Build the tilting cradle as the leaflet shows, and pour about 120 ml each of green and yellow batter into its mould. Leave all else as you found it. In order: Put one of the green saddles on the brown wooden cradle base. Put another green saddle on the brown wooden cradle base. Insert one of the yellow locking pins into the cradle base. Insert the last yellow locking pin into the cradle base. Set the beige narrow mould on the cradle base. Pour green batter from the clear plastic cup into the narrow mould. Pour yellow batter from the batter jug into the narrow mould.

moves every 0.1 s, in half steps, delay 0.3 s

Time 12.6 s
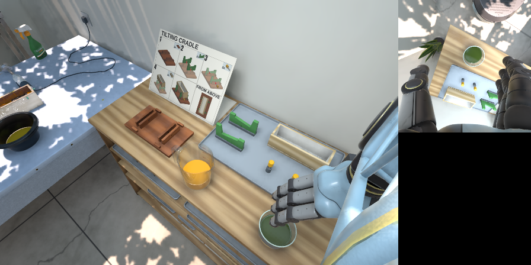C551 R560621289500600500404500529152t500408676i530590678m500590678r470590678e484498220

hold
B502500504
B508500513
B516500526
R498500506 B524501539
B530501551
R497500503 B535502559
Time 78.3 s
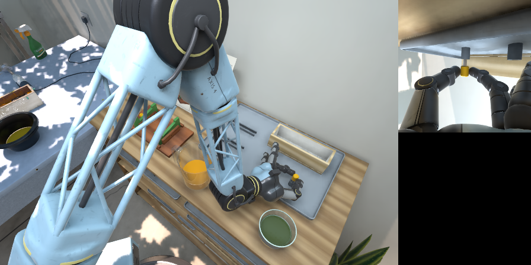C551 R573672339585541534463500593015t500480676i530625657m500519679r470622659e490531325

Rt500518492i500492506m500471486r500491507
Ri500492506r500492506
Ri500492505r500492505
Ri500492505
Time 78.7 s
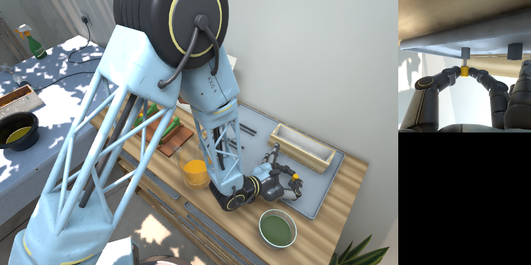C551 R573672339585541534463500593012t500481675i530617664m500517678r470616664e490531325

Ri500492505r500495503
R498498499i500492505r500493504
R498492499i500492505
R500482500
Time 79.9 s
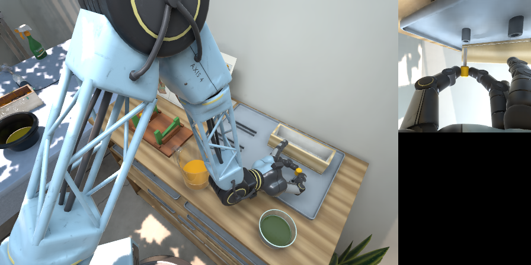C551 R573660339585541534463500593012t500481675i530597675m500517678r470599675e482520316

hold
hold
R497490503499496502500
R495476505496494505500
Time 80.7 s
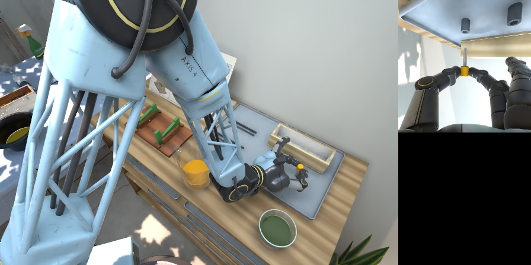C551 R572655339583544535461500592012t500481675i530595676m500517678r470595676e476513310

R456452529487486523500
R448464535485486525500
R438476543483486524500
R435484546483486524500
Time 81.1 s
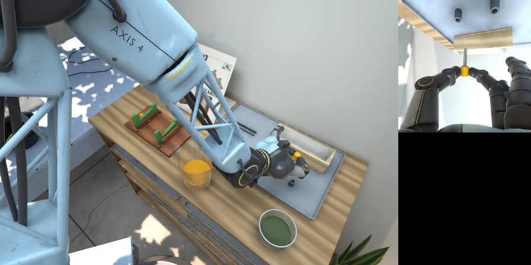C551 R565642344570558541449501586012t500481675i530595676m500517678r470595676e461500294

R432490549483488524500
R434490550483488524500
R434492550485490525500
R436490549485494523500
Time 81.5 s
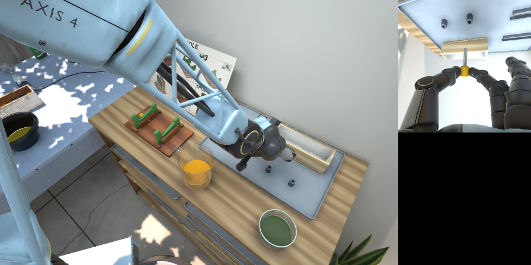C551 R552638353555574539441501581012t500481675i530595676m500517678r470595676e453495286

R438494545488500521500
R440498543490508520500
R446502537493516517500
R449504533496522515500
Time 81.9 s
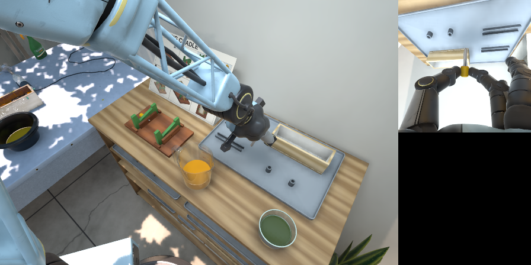C551 R538636363540586533436500577012t500481675i530595676m500517678r470595676e451495284

R450506530496526513500
R453506528496528513500
R452504530496528513500
R452506530494528513500
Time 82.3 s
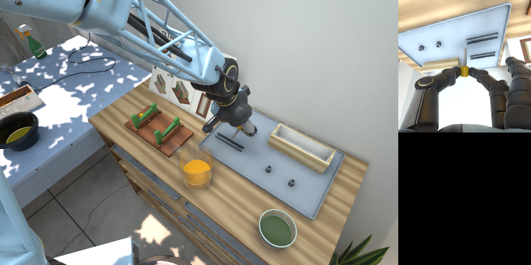C551 R526636370532592524447497585012t500481675i530595676m500517678r470595676e446496290

R451506528494528513500
R451504528496528513500
R453504528496528513500
R453504528496528513500
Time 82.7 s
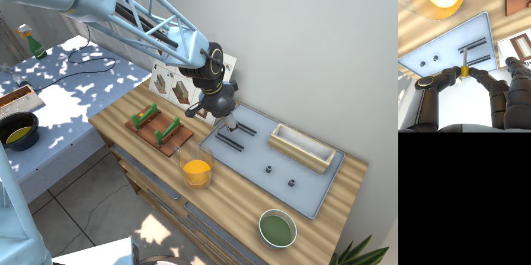C551 R516638376528595514467495594012t500481675i530595676m500517678r470595676e442498297

R452506530496528513500
R453504528496528513500
R453506526496526513500
R456506525496526513500
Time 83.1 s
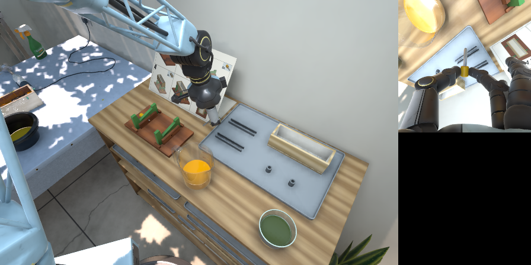C551 R505639382521598507488496599012t500481675i530595676m500517678r470595676e439500303

R459508522496528513500
R462510516499528512500
R468514510501528513500
R475516501501528513500
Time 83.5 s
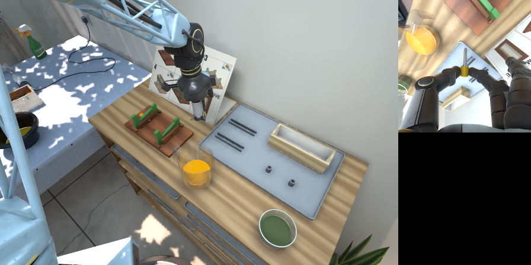C551 R495640388512599500509498600012t500481675i530595676m500517678r470595676e438503309

R478520496500528515500
R479522494500528515500
R479522492501528513500
R481520493501528513500e500504508
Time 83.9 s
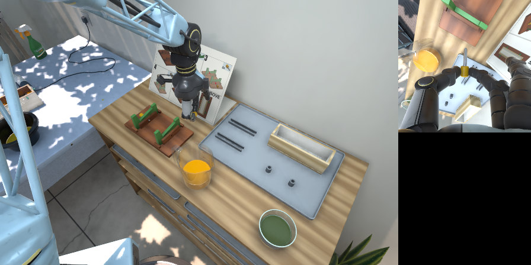C551 R488643389503600498530501595012t500481675i530595676m500517678r470595676e438505312

R481522493503528513500
R481526493503528513500
R482532491503524511500
R482538491503520511500
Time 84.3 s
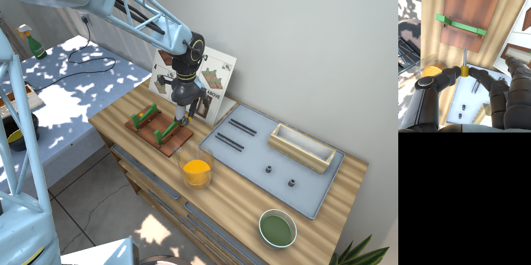C551 R484648388493600499550504587012t500481675i530595676m500517678r470595676e439506314

R484552491506514510500
R488564492508508508500
R491570493510504509500
R493566494510500507500
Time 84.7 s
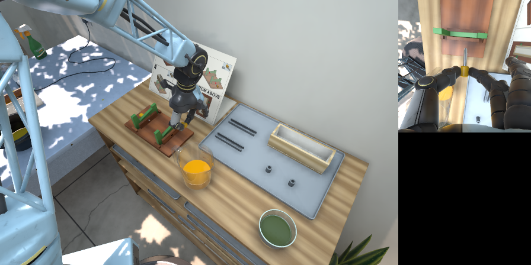C551 R479656386485599503563507577012t500481675i530595676m500517678r470595676e442508317

R495550495507500504500
R495532495505500504500
R497514497
hold
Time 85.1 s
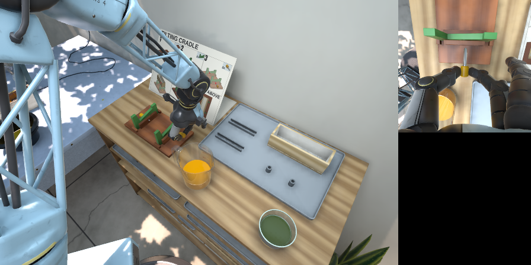C551 R477670385480598510564506576012t500481675i530595676m500517678r470595676e449512322

R500500500
hold
hold
R498506499501500502500
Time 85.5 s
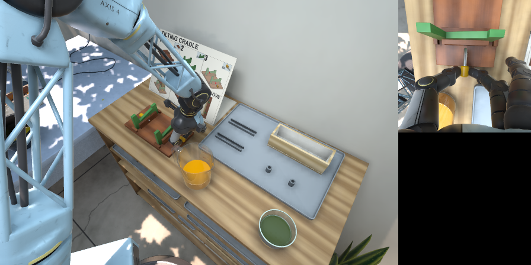C551 R477673385479597511565505576012t500481675i530595676m500517678r470595676e450512322

R496512499503500503500
R498514499505500505500
R498510499505500505500
R498506501505500504500
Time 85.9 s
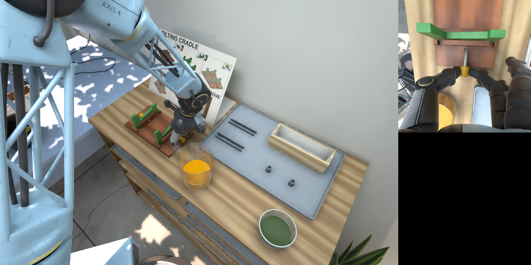C551 R477674385478597512564505576012t500481675i530595676m500517678r470595676e452513322

R497504503
R495502505504500501500
R493502504506498502500
R493502504507498504500
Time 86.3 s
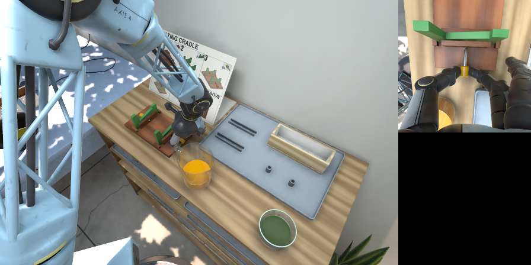C551 R476676385475596515564504576012t500481675i530595676m500517678r470595676e455514322

R490504506507500504500
R490504507505500504500
R490502507507500504500
R490504507507500506500
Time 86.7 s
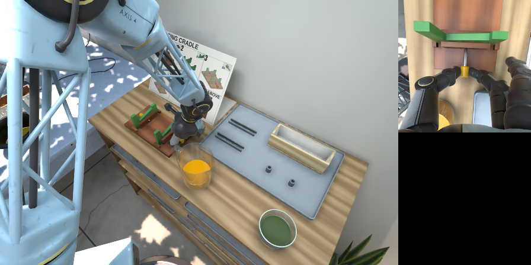C551 R475677386473594519564502577012t500481675i530595676m500517678r470595676e458514321

R490504507505500505500
R488502507505500504500
R488502507506500502500
R490502506
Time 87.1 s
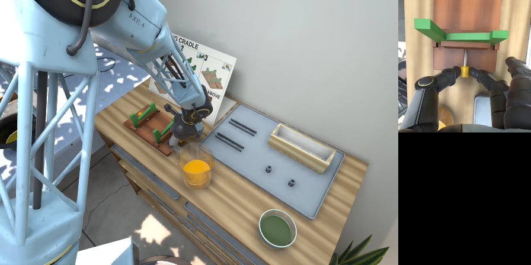C551 R474677387471593523564501577012t500481675i530595676m500517678r470595676e461514321

hold
hold
hold
R498502499
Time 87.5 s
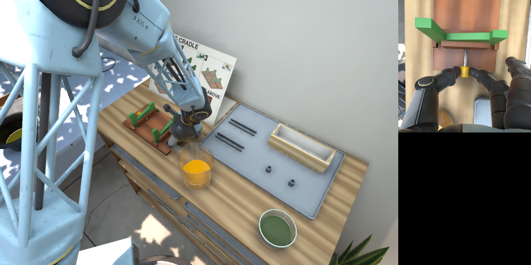C551 R473677388470592525564500577012t500481675i530595676m500517678r470595676e462514320

R501502498
R501500496503500503500
R503500497503500505500
hold
hold
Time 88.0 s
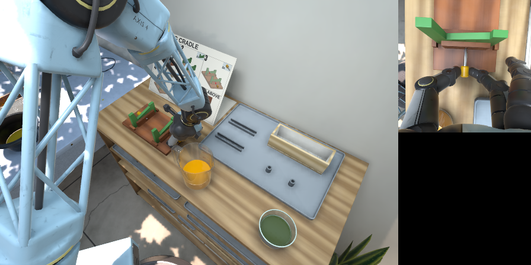C551 R473677388469592526564500577012t500481675i530595676m500517678r470595676e463514320

hold
hold
R498498499
R496498501
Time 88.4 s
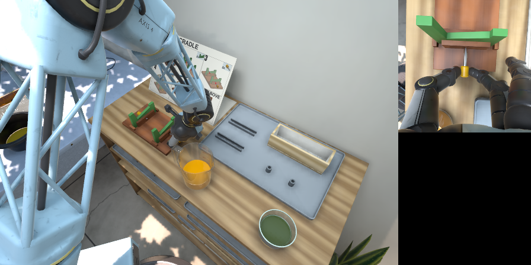C551 R473677387468591526564500577012t500481675i530595676m500517678r470595676e465514319

R495500503
R495500505
R495500505
R495500505
hold
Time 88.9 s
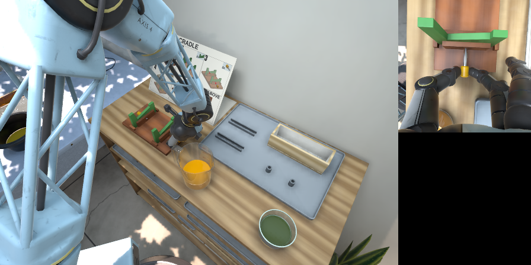C551 R473677388468591526564500577012t500481675i530595676m500517678r470595676e464514320

hold
hold
R498500501
R495500505
